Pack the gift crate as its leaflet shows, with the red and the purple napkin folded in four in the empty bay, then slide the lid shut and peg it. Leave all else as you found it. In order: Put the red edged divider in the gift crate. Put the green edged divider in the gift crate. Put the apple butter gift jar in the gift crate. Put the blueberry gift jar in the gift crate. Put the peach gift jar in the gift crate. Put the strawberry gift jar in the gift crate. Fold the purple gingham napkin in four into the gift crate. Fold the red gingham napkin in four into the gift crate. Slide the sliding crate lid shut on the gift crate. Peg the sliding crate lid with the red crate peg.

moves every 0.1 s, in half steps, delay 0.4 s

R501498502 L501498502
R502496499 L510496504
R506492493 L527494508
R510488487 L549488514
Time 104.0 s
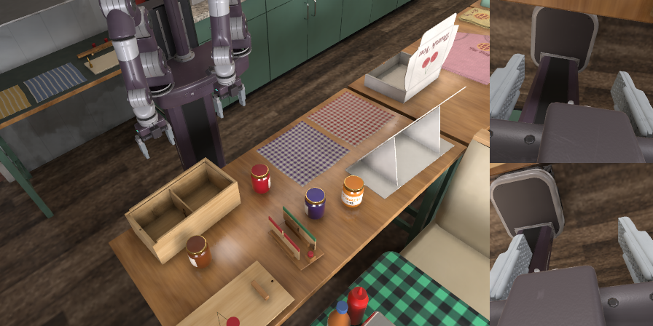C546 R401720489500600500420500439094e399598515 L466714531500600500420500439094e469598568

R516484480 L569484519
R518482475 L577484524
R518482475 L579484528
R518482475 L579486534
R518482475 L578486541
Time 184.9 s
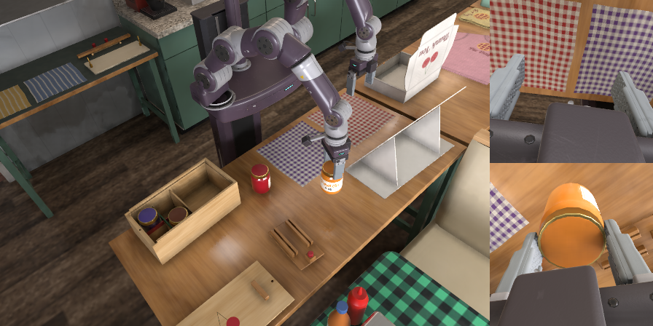C546 R545723453501600500523500403067e503616484 L587705536500600500421500439094e553593562

R424486484499506503500
R420488486498504501500
R419486484500504500500
R421484481501506502500
R424486480501506502500
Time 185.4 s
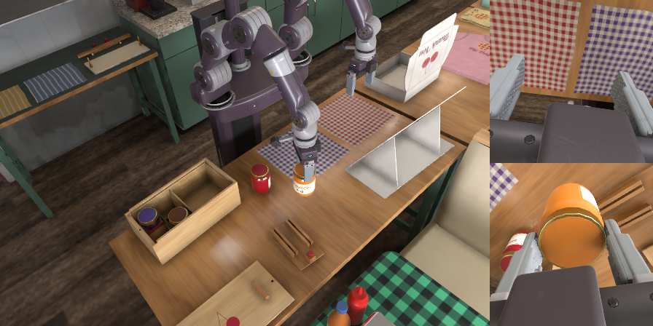C546 R523719448501600500518500402067e490608482 L587705536500600500421500439094e553593562

R424488480500506500500
R422488481
R422486479499504503500
R422488479499506503500
R422492481500506500500
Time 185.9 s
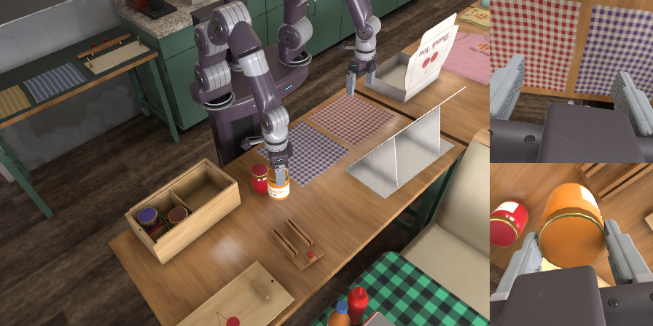C546 R502716443501600500513500401067e478604481 L587705536500600500421500439094e553593562

R421492483500506500500
R424492484499506503500
R425494482
R426494479501502502500
R423496478500504500500
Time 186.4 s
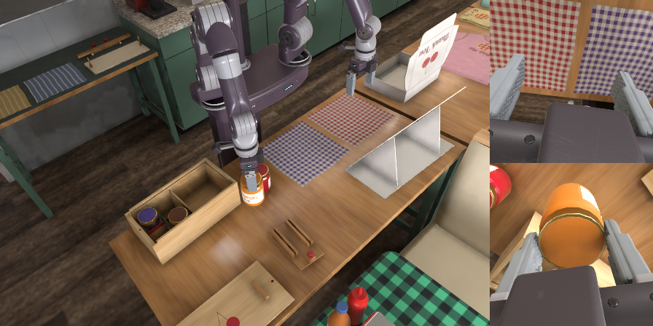C546 R480714437501600500508500400067e467602479 L587705536500600500421500439094e553593562

R422500479498504501500
R420498479
R419496482501504502500
R419494484
R419494484498504501500
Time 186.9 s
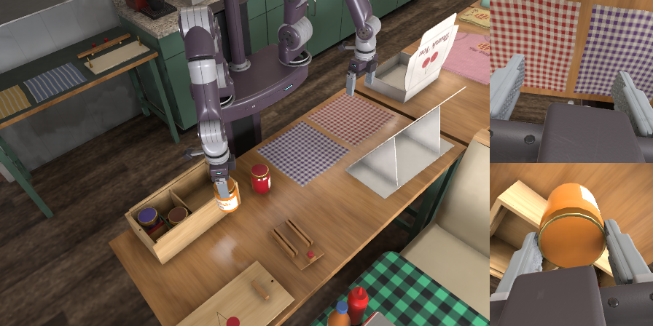C546 R460714432501600500504500400067e457603476 L587705536500600500421500439094e553593562

R421496483
R425498482499502503500
R425496482501504502500
R426494483500504500500
R427496485498504501500
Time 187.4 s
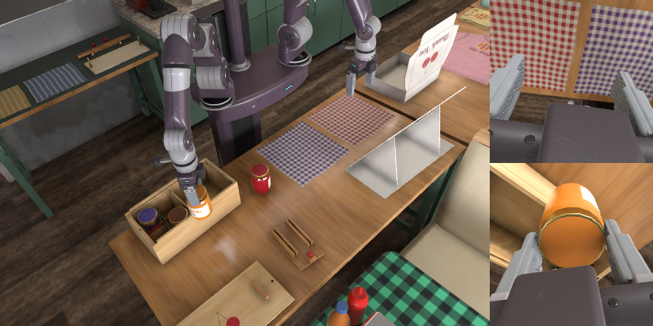C546 R438714426501600500500500400067e446606473 L587705536500600500421500439094e553593562

R427500487
R432506487499502503500
R440512486
R459516491
R475514497
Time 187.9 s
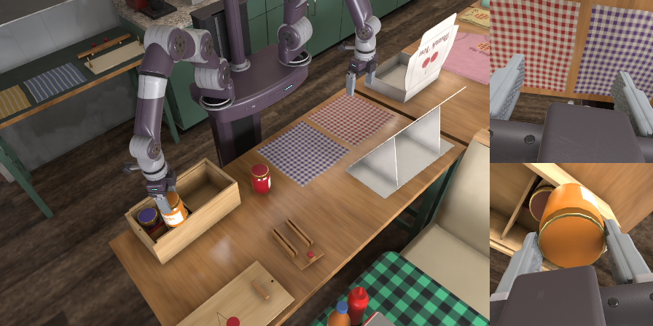C546 R417714421501600501497501400067e435611469 L587705536500600500421500439094e553593562

R489504500
hold
R499494503
hold
hold
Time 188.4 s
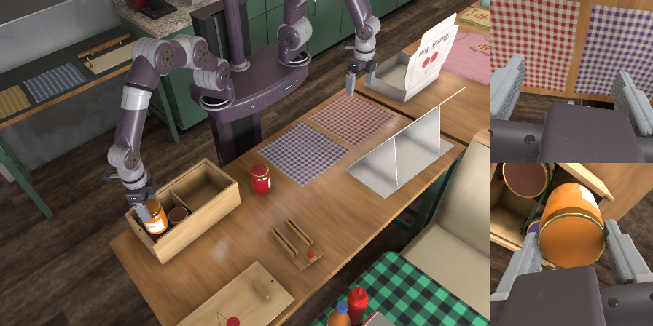C546 R406718419500600501497501400067e429616467 L586705536500600500421500439094e553593562

hold
R502494504
R504494505
hold
hold
hold
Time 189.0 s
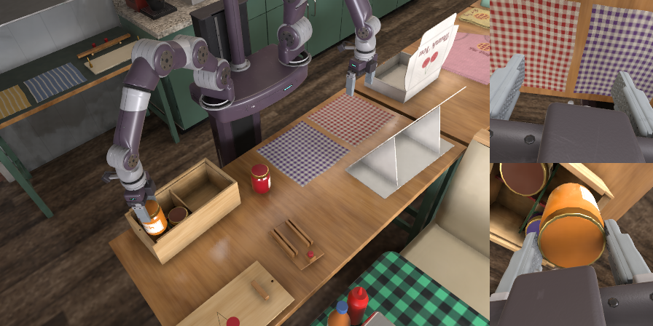C546 R405718419500600500497500400067e429616467 L587705536500600500421500439094e553593562

R499496507
R498498512499502498500
R499502509
R500508506
R500518504
R500526504
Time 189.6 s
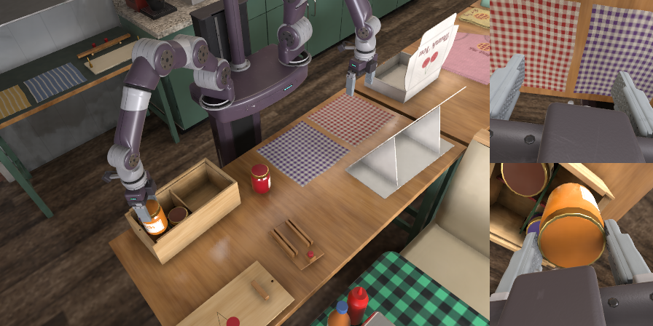C546 R405719419500600500496500400067e429616467 L587705536500600500421500439094e553593562

R502526504
R504526505
R503528503
R503528503
R502530504
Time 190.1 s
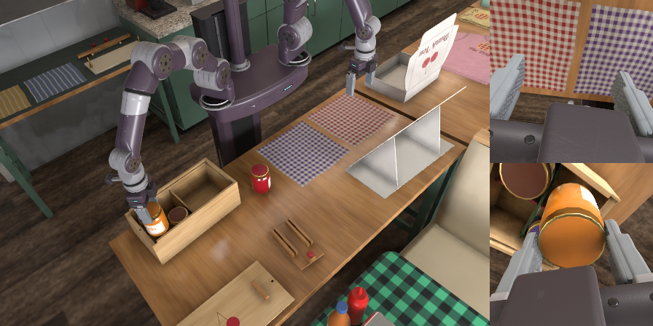C546 R405725420501600500496500400067e428620465 L587705536500600500421500439094e553593562

R500528504
R500528504
R500526504
R500526506
R500524506
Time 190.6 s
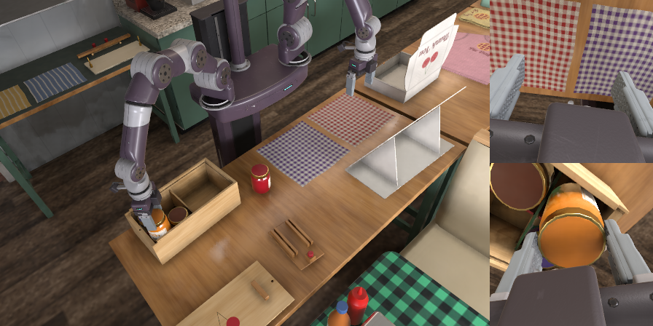C546 R406733420501600500496500400067e427624463 L587705536500600500421500439094e553593562

R502516504
R502510504500500500500
hold
hold
hold
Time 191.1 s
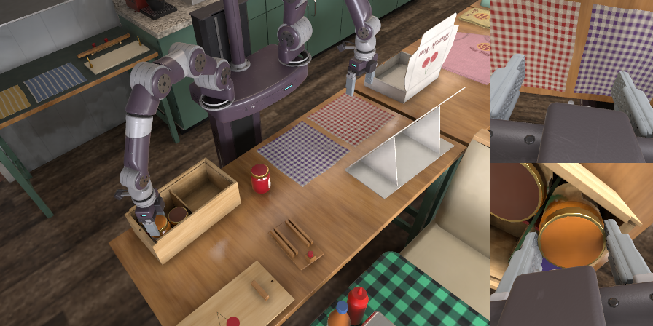C546 R405743421501600500496500400067e425631460 L587705536500600500421500439094e553593562

hold
hold
R502494506
hold
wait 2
R502498504
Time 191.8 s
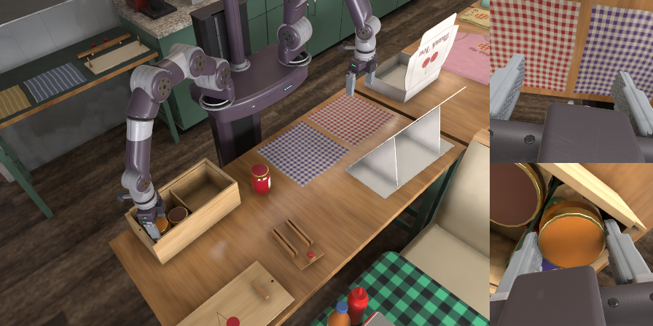C546 R405744421500600500496500400067e425631460 L587705536500600500421500439094e553593562

R500502504
R500508504
R499512503
R498512501
R500508500
R501504502
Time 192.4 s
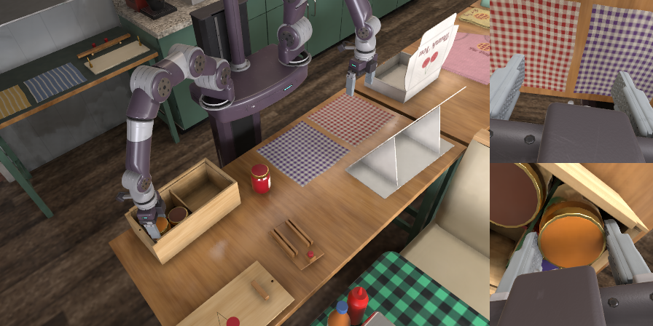C546 R405745421500600500496500400067e425632459 L587705536500600500421500439094e553593562

R501502502
hold
R499498503
hold
hold
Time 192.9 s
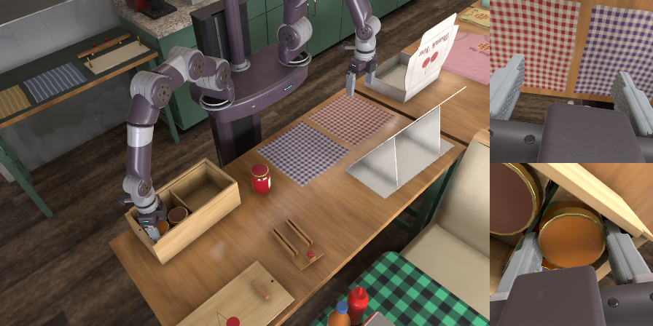C546 R405749421501600500496500400067e424635458 L587705536500600500421500439094e553593562

R500500504500500500514
R500498504500500500504
R500496506
R500496504
R502486504
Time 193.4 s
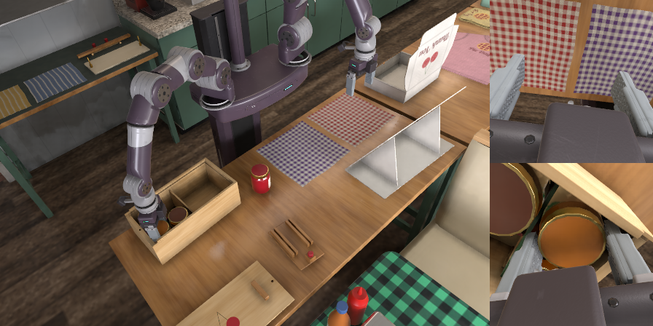C546 R405749421501600499496499400072e424636458 L587705536500600500421500439094e553593562

R502474504
R502468504
R500468504
R499470503
R501472502
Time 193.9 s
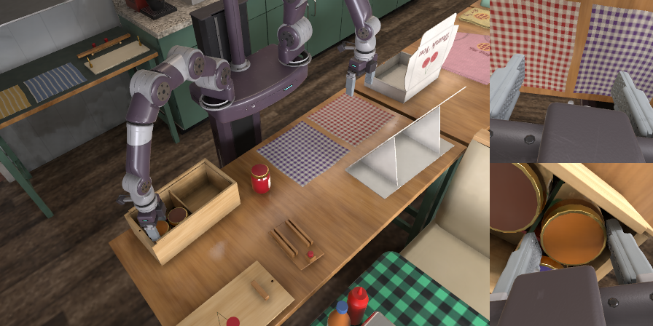C546 R405746421501600500496500400071e424633459 L587705536500600500421500439094e553593562

R501482502
hold
hold
hold
hold
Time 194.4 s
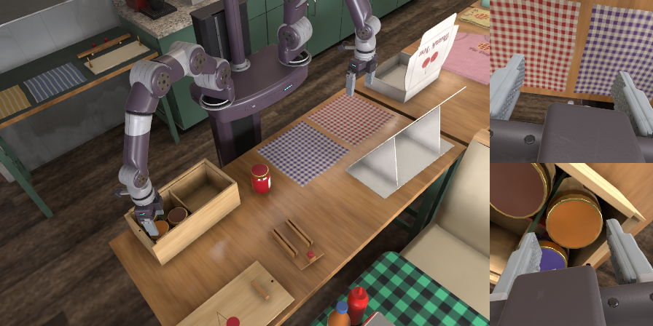C546 R405739422501600500496500400071e425628461 L587705536500600500421500439094e553593562

hold
R500498500
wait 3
R509482507500500500503
R521468513500500500509
R539458520
R553456528
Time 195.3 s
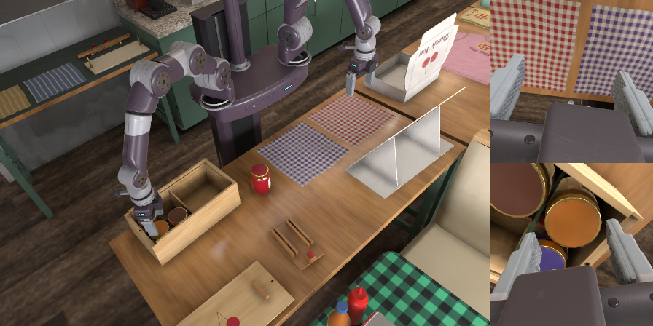C546 R405740421501600500496500400071e425629461 L587705536500600500421500439094e553593562

R559472536
R563488541502500499503
R562498545
R560500549
R563502552e531476511 Le498500501
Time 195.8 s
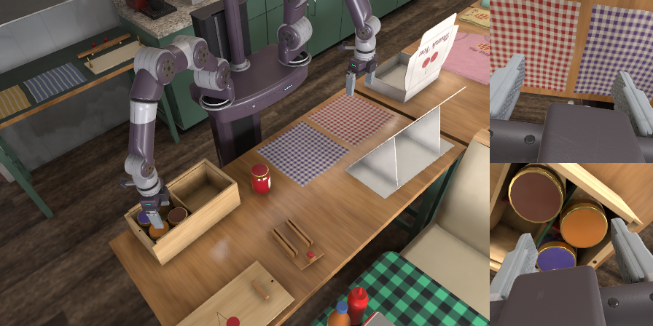C546 R414731426500600499496499400080e432618466 L587705536500600500421500439094e553593562

R568502554500500500504
R572502557
R572500557
R571500555
R572502552501500497503
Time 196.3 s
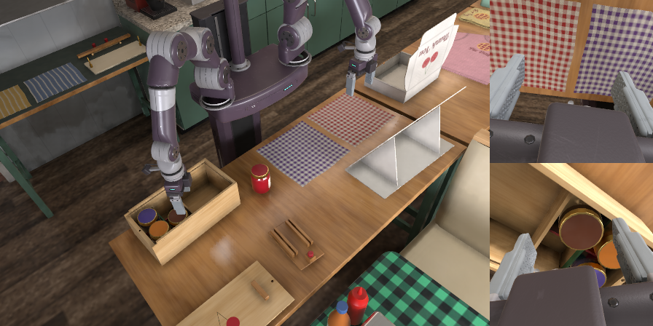C546 R429731437500600500496500400083e440612469 L587705536500600500421500439094e553593562

R572502552
R574504553
R574508558
R575508560502500499503
R572506559
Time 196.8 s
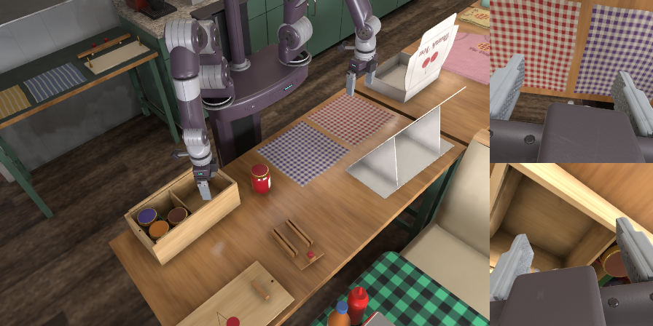C546 R451732452500600499496499400090e454607475 L587705536500600500421500439094e553593562

R570504553
R565506551
R563508547
R560516540
R553524534
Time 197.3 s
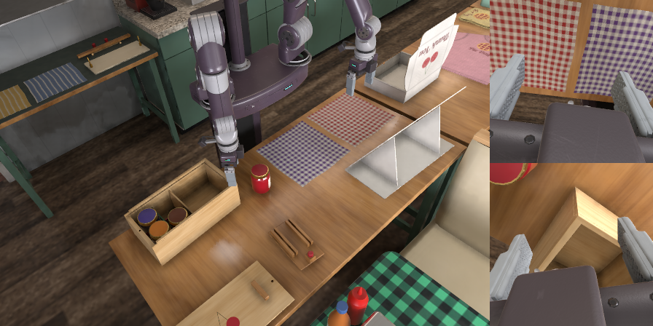C546 R469734466500600500496500400093e467607477 L587705536500600500421500439094e553593562

R541522526
R529514516
R516504506
hold
R502498499499500498500
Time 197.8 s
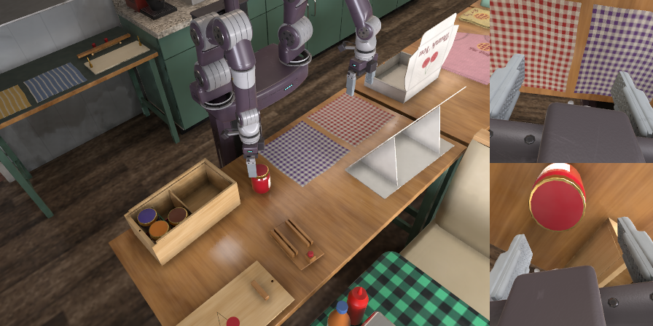C546 R487740480499600500496500400093e484614486 L587705536500600500421500439094e553593562

R500498500
hold
R498500501
R498504501
R498508501500500500497
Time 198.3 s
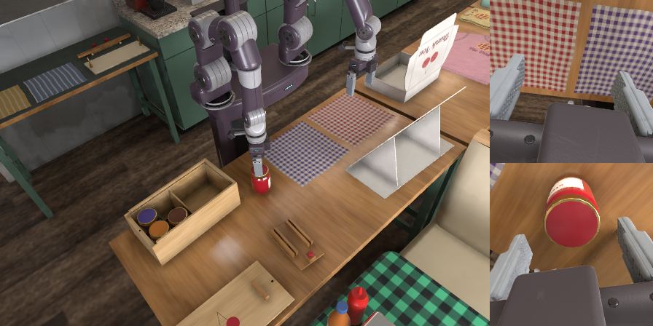C546 R490741481500600500496500400093e484615488 L587705536500600500421500439094e553593562

R498512501500500500507
R496518502500500500496
R496520502
R498518501
R500518500
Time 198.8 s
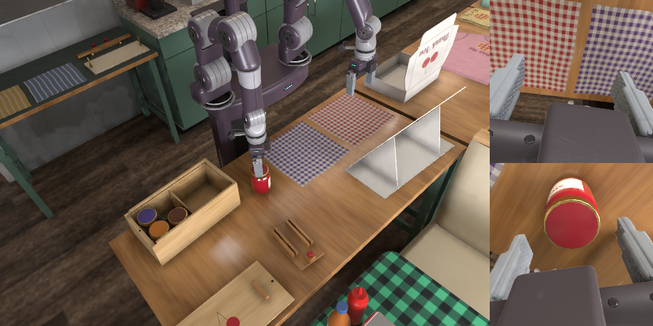C546 R490743481500600500496500400090e484617488 L587705536500600500421500439094e553593562

R501518502500500500497
R499514503500500500507
R498508501
hold
hold
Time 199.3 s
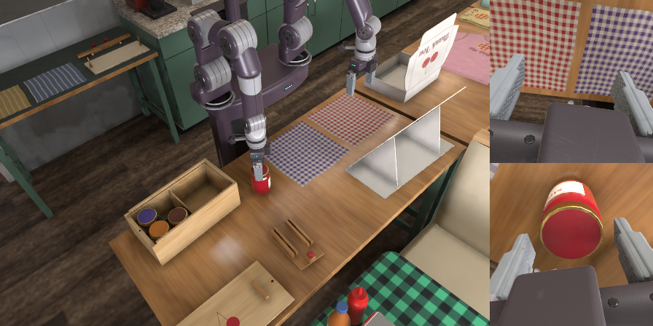C546 R490748481500600500496500400083e484622488 L587705536500600500421500439094e553593562

hold
R499500503500500500475
hold
hold
hold
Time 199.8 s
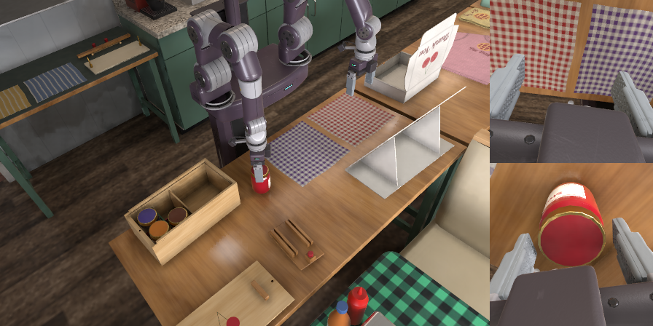C546 R489750481500600500496500400083e484624488 L587705536500600500421500439094e553593562

hold
hold
hold
hold
hold
R498484501
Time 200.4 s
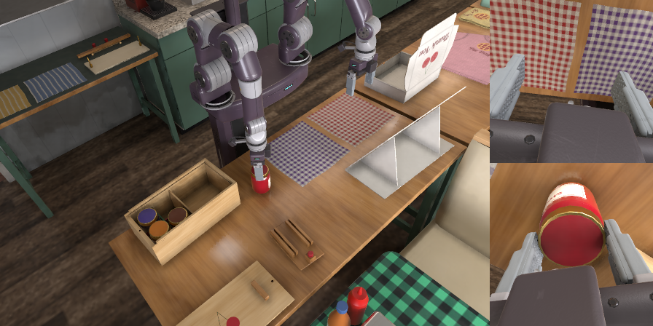C546 R490750481500600500496500400067e484624488 L587705536500600500421500439094e553593562

R496466502
R496444502
R492428501
R488422496
R486424493
R481428491
R474436489
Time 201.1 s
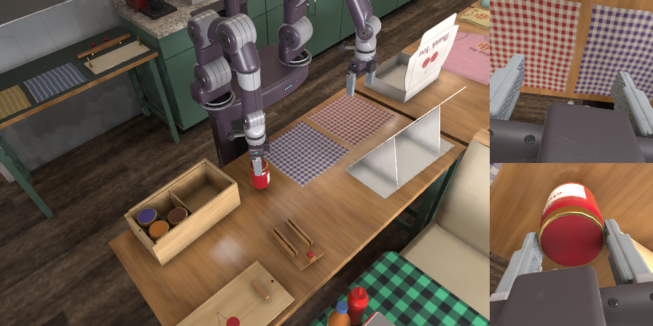C546 R489739481500600500496500400067e483612488 L587705536500600500421500439094e553593562

R461442486
R451448482
R441454473e436478540
R432464468
R430478469498500501500
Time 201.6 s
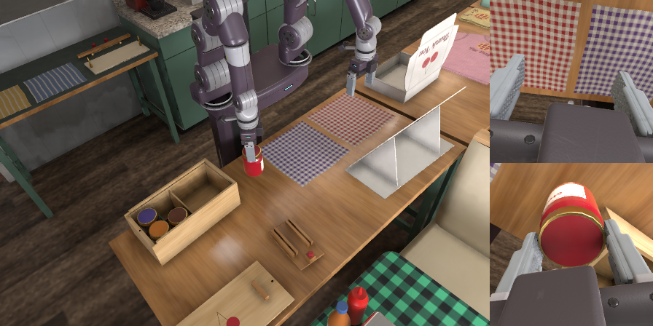C546 R482720478500600501496501400067e473595492 L587705536500600500421500439094e553593562

R429490469
R429496469
R427498470
R426500473
R427500476
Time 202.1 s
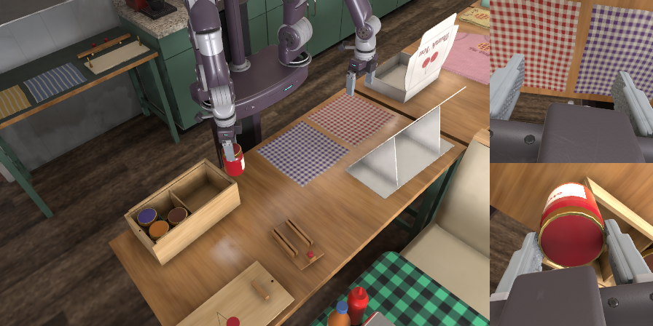C546 R464713470501600500496500400067e460591497 L587705536500600500421500439094e552593562

R424498480
R422496479
R423496476
R424496473
R426494475
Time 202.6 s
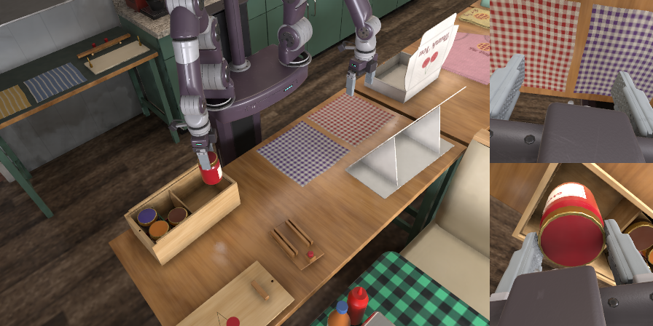C546 R446713463501600500496500400067e452593493 L587705536500600500421500439094e552593562

R430494477
R430496477
R428498478
R433502480
R440508482
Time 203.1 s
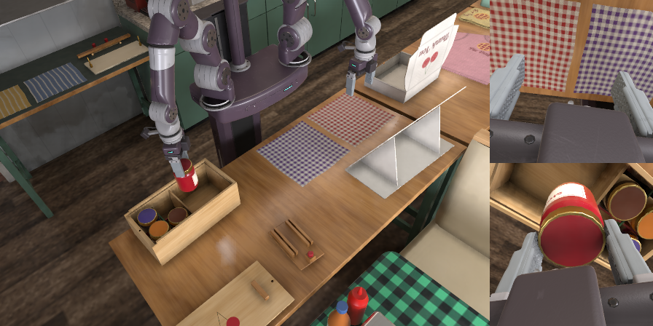C546 R424713456501600500496500400067e440596488 L587705536500600500421500439094e552593562

R454510484
R472510490
R488504496
hold
hold
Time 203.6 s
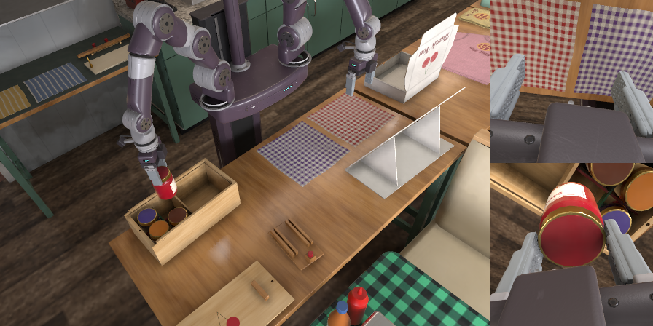C546 R407716451501600500496500400067e430601484 L586705536500600500421500439094e552593562

R501496502
R500498500
R498500496500498500500
R499504492
R500510494
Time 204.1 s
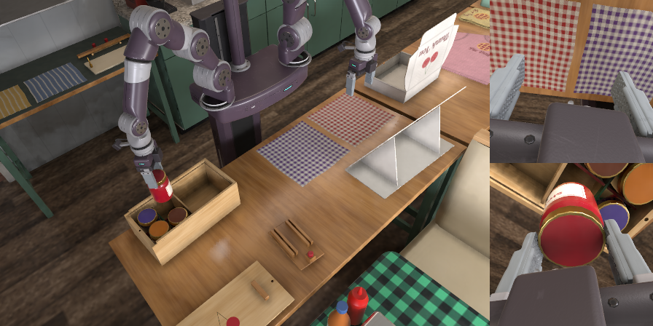C546 R405717450500600500496500400067e429602483 L587705536500600500421500439094e552593562

R502514499
R501518502
R501526502
R501532502
R503530501
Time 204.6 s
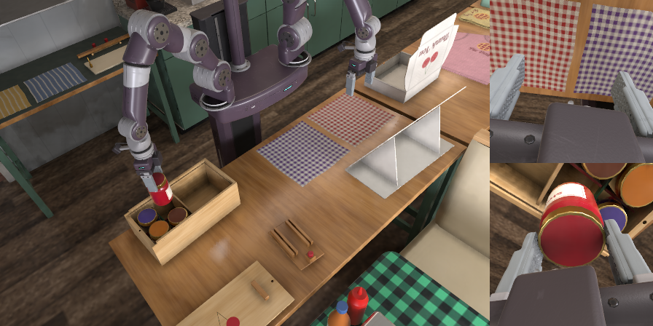C546 R405720449500600500497500400067e427605480 L586705536500600500421500439094e552593562

R503530501
R503532501
R503530501
R503530501
R503530501
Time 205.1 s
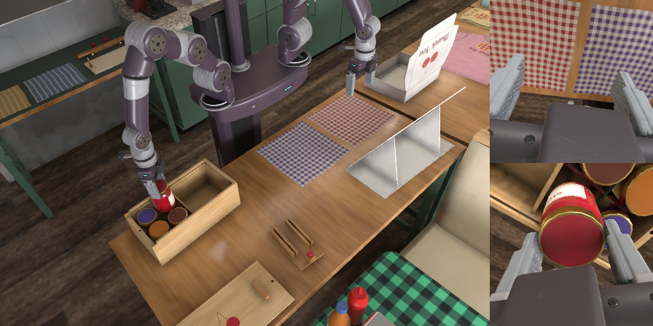C546 R405729448500600500497500400067e424610475 L586705536500600500421500439094e552593562

R502530499
R502528499
R502524499
R500514500
R500506500498500501500
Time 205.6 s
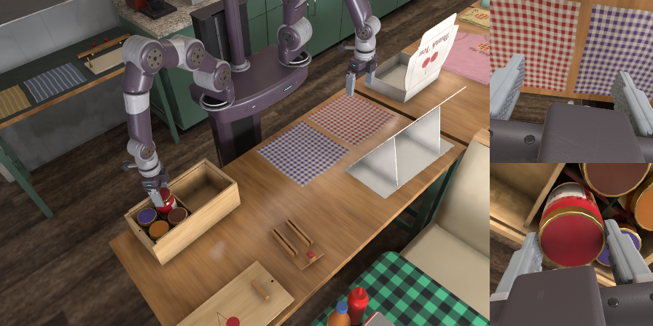C546 R405740448500600500497500400067e421618470 L586705536500600500421500439094e552593562

hold
hold
R498496501
hold
hold
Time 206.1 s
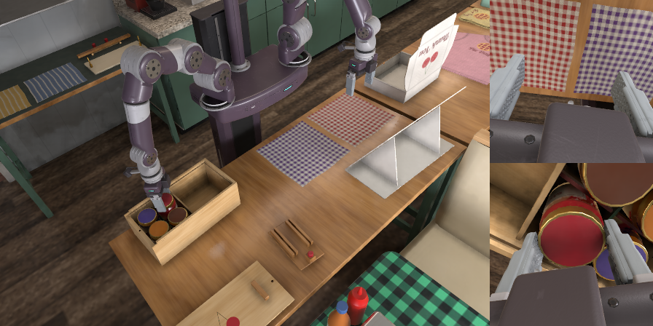C546 R405744447501600500497500400067e420622468 L587705536500600500421500439094e552593562

R501498502
R502502504
R502506504
R502506504
R502506504
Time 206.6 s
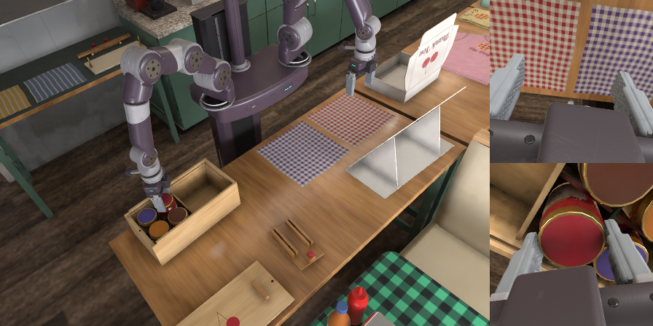C546 R405744447501600500497500400067e419622468 L587705536500600500421500439094e552593562

R500506504
R500504504
R499502503
hold
R501498502
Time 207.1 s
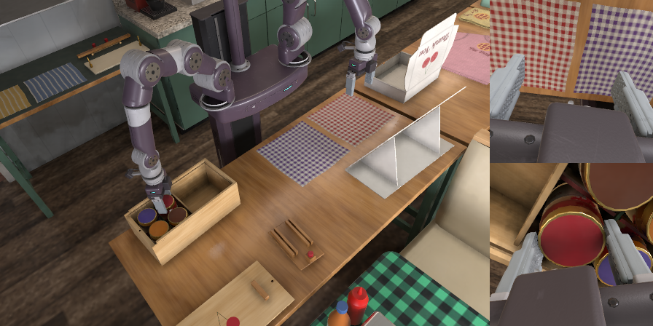C546 R405747448500600500497500400067e419624467 L586705536500600500421500439094e552593562

hold
hold
R501498502500500500514
R500496500500500500504
hold
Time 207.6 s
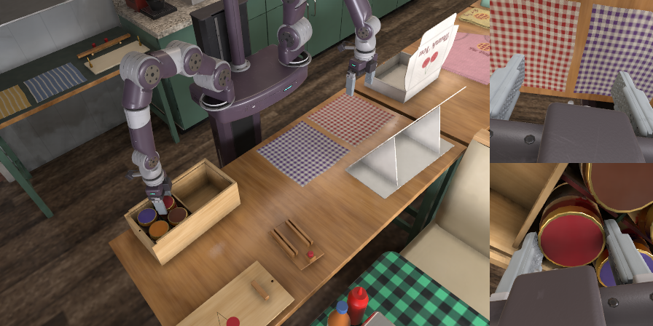C546 R405749448500600500497500400067e418625467 L587705536500600500421500439094e552593562

R504494505
R503486503
R501476502
R501470502
R501468502
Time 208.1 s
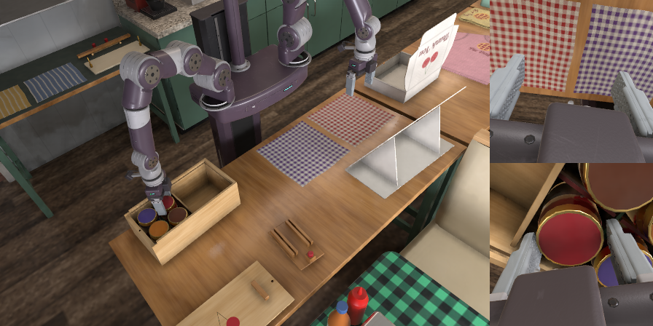C546 R405748447500600500497500400071e418625466 L586705536500600500421500439094e552593562

R501470502
R498470501500500500503
R499468503
R500464504500500500491
R504452505500498500500
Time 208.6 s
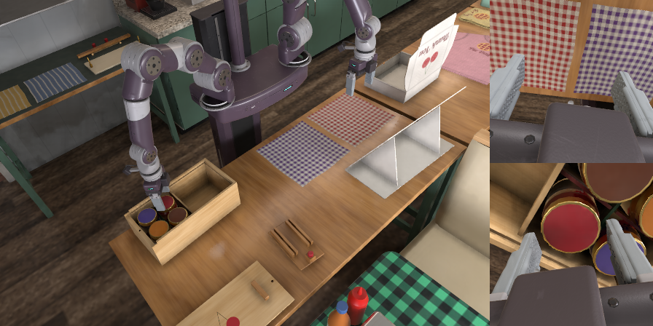C546 R405741447500600500497500400071e421619470 L587705536500600500421500439094e552593562

R509440505500496500493
R526444504500492500500
R540454503500488500497
R540468503502490499500
R529482503501494497500
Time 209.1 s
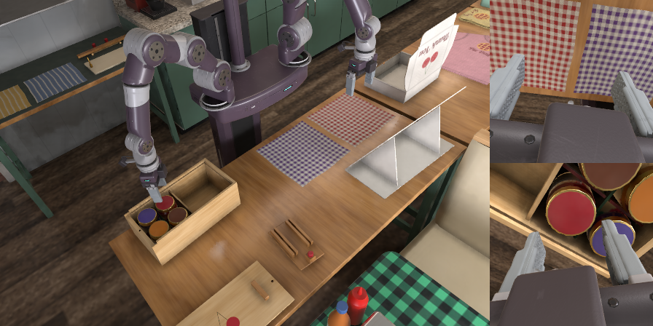C546 R406729448500600500498500400055e425610476 L586705536500600500421500439094e552593562

R516492502
hold
R501498502500500500500
R499498503
hold
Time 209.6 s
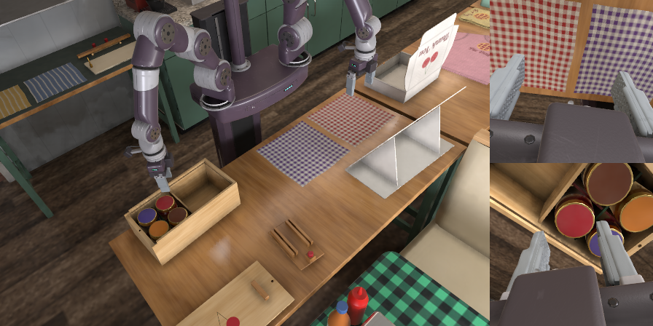C546 R414722448500600500505500400052e432604479 L587705536500600500421500439094e552593562

hold
B495504500
B485511500
B475519500
B466526500
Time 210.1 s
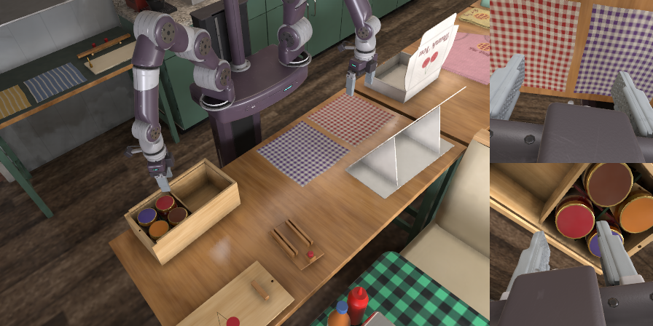C546 R414722448500600500505500400052e432604479 L587705536500600500421500439094e552593562

B458531501
B454534501
B452537500
B451538500
B454535501
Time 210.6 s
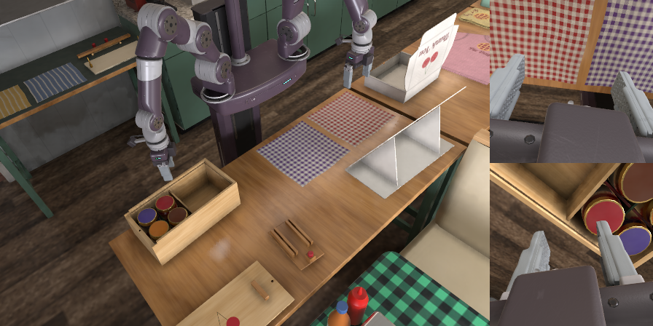C546 R414721468500600500505500400052e432604498 L586705555500600500421500439094e552593582

B457533500
B463528500
B471521500
B480515500
B491507500
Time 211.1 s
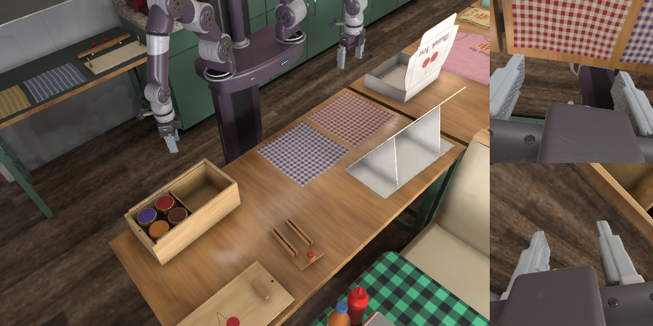C546 R414721500500600500505500400052e432604530 L586705588500600500421500439094e552593614

hold
hold
hold
hold
hold
